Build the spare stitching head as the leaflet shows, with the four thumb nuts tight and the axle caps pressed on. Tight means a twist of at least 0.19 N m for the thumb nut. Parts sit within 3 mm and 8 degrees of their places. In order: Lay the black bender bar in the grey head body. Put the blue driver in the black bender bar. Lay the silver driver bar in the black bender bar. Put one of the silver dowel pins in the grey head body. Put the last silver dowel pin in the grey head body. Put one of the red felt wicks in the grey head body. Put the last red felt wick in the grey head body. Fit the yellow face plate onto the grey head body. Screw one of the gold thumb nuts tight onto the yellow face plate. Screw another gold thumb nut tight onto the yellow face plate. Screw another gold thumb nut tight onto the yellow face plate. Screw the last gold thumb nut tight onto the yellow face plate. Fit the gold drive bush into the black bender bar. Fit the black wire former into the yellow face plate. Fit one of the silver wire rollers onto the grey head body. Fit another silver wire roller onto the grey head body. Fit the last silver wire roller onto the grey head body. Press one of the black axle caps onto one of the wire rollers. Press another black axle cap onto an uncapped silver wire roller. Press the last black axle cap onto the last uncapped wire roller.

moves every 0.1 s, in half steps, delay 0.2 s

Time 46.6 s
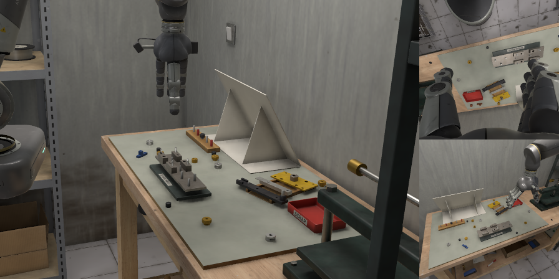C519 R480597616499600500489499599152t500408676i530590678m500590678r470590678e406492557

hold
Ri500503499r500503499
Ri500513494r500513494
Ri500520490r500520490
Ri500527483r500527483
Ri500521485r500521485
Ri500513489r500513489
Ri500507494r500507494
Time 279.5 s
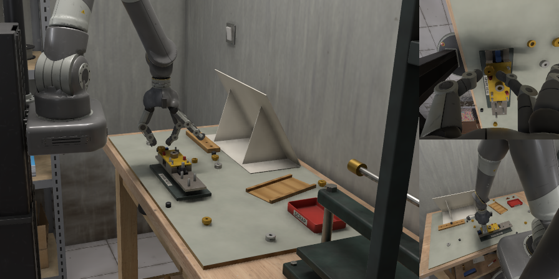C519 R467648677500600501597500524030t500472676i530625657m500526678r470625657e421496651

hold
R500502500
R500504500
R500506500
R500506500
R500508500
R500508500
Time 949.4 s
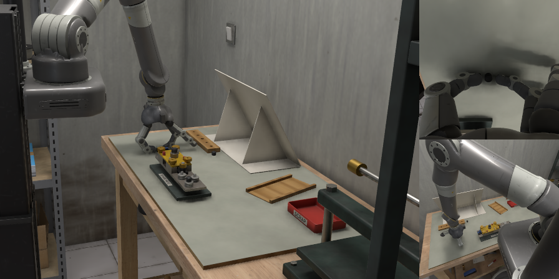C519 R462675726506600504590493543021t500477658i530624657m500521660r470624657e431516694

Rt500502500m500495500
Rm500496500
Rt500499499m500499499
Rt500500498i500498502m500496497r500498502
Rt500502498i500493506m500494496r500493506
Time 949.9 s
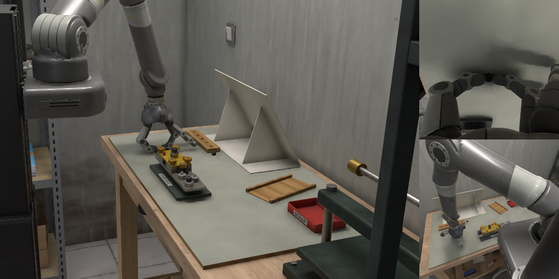C519 R462674726506600504590493543013t500480658i530624657m500517661r470624657e431516694

Rt500504498i500493506m500493497
Ri500492506r500492506
Rt500505498i500492506r500492506
R500498500i500492506m500494498r500492506
R500494500i500492505r500492505
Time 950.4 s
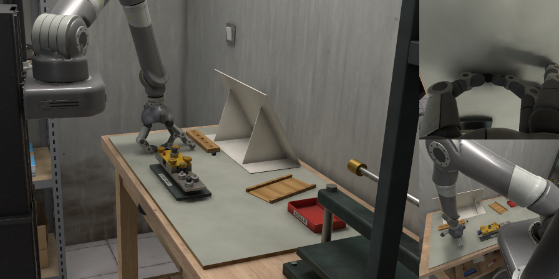C519 R462675726506600504590493543011t500480657i530616664m500515659r470616664e431516694

R501490498i500492505m500493497r500492505
R501488498i500492505r500492505
R500486500i500492505r500492505
R498484499
R500482497
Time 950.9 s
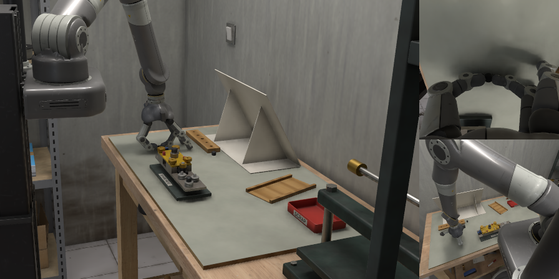C519 R462672726506600504590493543011t500480657i530602673m500515660r470602673e431514693

R501482498
R500472500
R498458499
R501446493
R505444481
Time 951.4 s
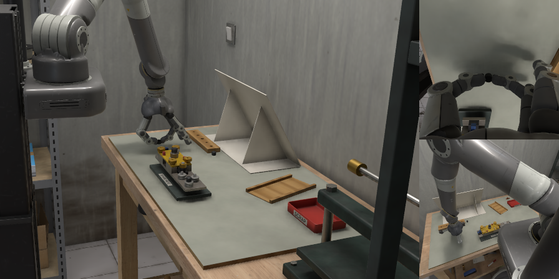C519 R462666726506600504590493543011t500480657i530599675m500515660r470599675e429510691

R508446471
R508450463
R509452459
R510456455
R512470449
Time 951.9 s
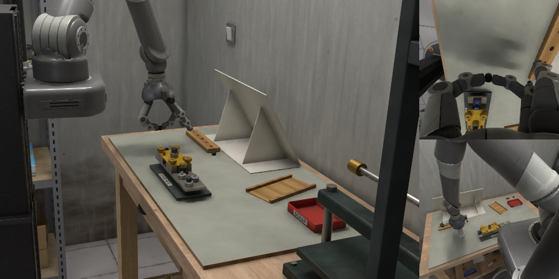C519 R464649717506600504590493543011t500480657i530599675m500515660r470599675e428495680

R517484442
R517494440
R518498438
R518500438
R517502437499500502500
